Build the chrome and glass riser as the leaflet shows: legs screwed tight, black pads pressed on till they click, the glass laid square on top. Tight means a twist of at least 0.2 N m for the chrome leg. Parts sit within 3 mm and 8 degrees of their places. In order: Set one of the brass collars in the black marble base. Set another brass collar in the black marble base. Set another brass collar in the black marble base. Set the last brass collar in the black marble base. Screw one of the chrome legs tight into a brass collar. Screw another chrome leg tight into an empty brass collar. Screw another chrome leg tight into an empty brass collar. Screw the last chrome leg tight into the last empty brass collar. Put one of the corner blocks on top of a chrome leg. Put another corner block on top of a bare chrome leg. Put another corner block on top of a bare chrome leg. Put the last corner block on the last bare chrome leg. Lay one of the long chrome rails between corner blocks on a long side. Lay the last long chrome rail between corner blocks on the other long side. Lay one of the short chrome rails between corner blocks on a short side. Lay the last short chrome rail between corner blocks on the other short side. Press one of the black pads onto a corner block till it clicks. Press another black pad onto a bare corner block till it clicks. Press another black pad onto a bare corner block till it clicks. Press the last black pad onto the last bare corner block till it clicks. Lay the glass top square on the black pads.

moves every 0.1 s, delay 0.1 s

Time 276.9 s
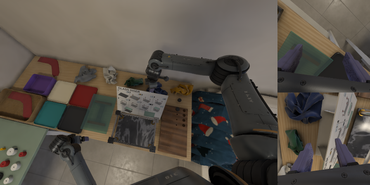C568 R524678333501600499514499401051e587584306 L397709239500600501405500469094e461651176 E483568

hold
hold
R511502496500499500505
R524504492500497500500
R541507487500495500500
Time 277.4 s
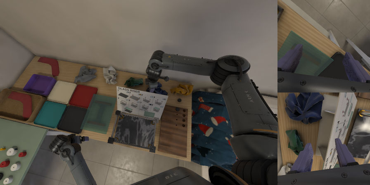C568 R526678333501600499515499401051e589584306 L396709239500600501405500469094e461651176 E483568

R552510483500493500500
R558512480500492500500
R558513479500492500500
R557514480500492500500
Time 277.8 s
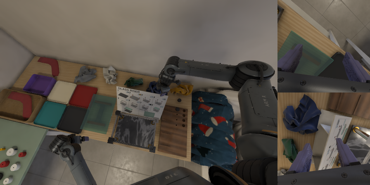C568 R547682326501600499525499403056e608584299 L397709239500600501405500469094e461651177 E483568

R556519481500492500500e541495472
R551529483500492500500
R545539486500492500500
R538547487500492500500
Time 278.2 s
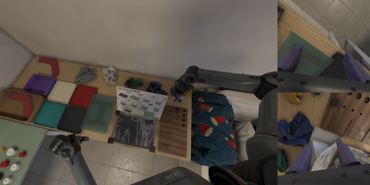C568 R573694317501600500538499407056e627585285 L397709239500600501405500469094e461651177 E483568

R532551488500492500500
R530554488500492500500
R528554489501493501500e494520498
R527554490501493501500
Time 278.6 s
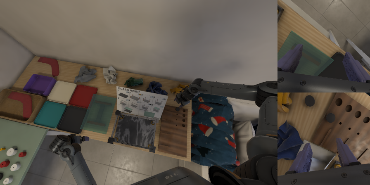C568 R586713312502600499548499412056e628591282 L397709239500600501405500469094e461651176 E483568

R524551492501493500500
R515541495
R506528498500499500500
R501514501
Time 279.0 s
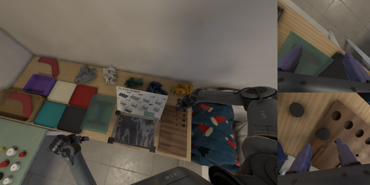C568 R596735308501600500555499417056e622601282 L397709239500600501405500469094e461651176 E483568

hold
hold
hold
R500508500
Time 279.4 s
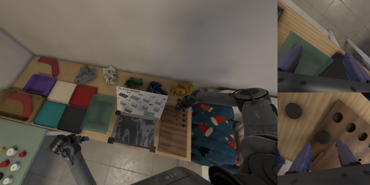C568 R597739308501600500555499417056e620604282 L397709239500600501405500469094e461651176 E483568

R501517501
R501520501
R501518501
R502516501
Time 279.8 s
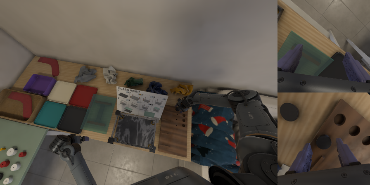C568 R597746309501600499555499417056e617608282 L397709239500600501405500469094e461651176 E483568

R501513500
R501506500
hold
R501500501
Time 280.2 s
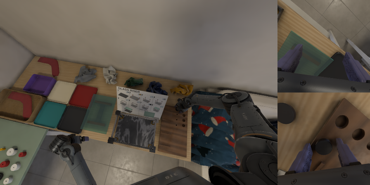C568 R598750309501600500555499417056e613613282 L397709239500600501405500469094e461651176 E483568

R500500500500500500469
hold
hold
hold
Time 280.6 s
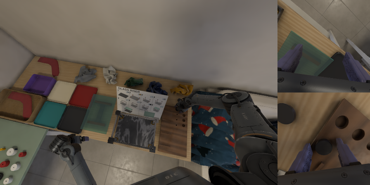C568 R598750309501600500555499417051e613613282 L397709239500600501405500469094e461651176 E483568

R500501500
hold
hold
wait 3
R499491500
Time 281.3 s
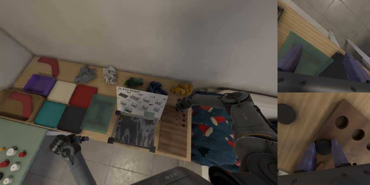C568 R598750309501600500555499417035e613613282 L397709239500600501405500469094e461651176 E483568

R499481499
R498469496500498500500
R494461490500497500500e525468500
R481461476500495500500e523470498
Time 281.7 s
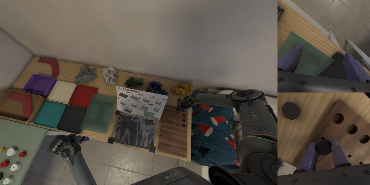C568 R597740307501600500557500418035e619606282 L397709239500600501405500469094e461651176 E483568

R468465464499493500500
R462466458499492500500
R461465459500492500500
R461466458500492500500
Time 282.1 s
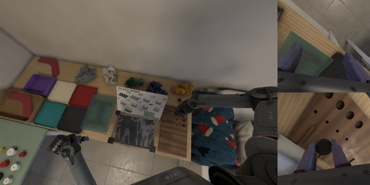C568 R583723292501600500565499424035e628596280 L397709239500600501405500469094e461651177 E483568

R461468456499491500500
R462470455499491500500e492500508
R462470455499492500500
R462470456500492500500
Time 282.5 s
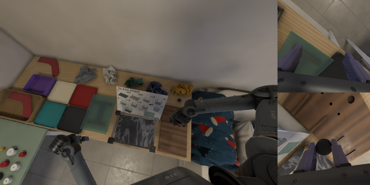C568 R565708271501600500575499434035e626595282 L397709239500600501405500469094e461651176 E483568

R462471456500492500500
R460475455499492500500e454522525
R458479455499492500500
R458485455500492499500
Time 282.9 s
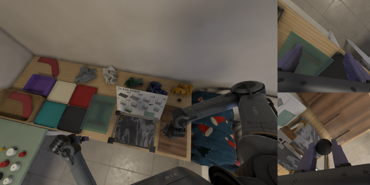C568 R550697254501600500582500442035e615600289 L397709239500600501405500469094e461650176 E483568

R459491455500492499500e409534514
R460496457500492500500e400520510
R465499461500493499500e397503507
R476506473500495499500e424496500
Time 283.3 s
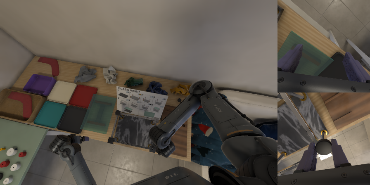C568 R532693235501600500588500453035e577613296 L397709239500600501405500469094e461651176 E483568

R487514486e462496497
R496512494e487498499
hold
hold
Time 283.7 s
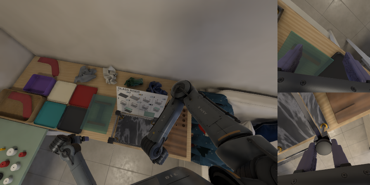C568 R527698229501600501590499455035e555612295 L397709239500600501405500469094e461651176 E483568

hold
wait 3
R499500499
hold
hold
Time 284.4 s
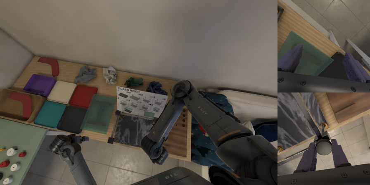C568 R527698229501600500589499455035e555612295 L397709239500600501405500469094e461651176 E483568

hold
R500502499
R499504498
R499505498
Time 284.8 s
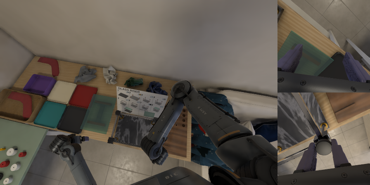C568 R527698228501600500589499455035e555612295 L397709239500600501405500469094e461651176 E483568

R499504500
R499504500
R500504500
hold
